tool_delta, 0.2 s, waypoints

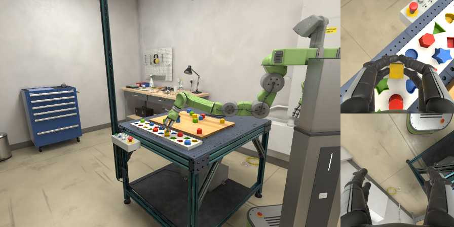R 1100 434 1553, 0 100 0, -99 0 -11, 126, tips 18 -74 147, 18 74 147, -18 74 147, -18 -74 147. L -42 448 1289, -50 87 2, 4 0 100, 0, tips 18 9 144, 18 -4 142, -18 -23 147, -18 21 147. Base. Camera 523, 0 25 97, 100 1 0

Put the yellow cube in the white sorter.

R500500500500500500500 L499500503t500497499i500505497m500521493r500479493 B500500500
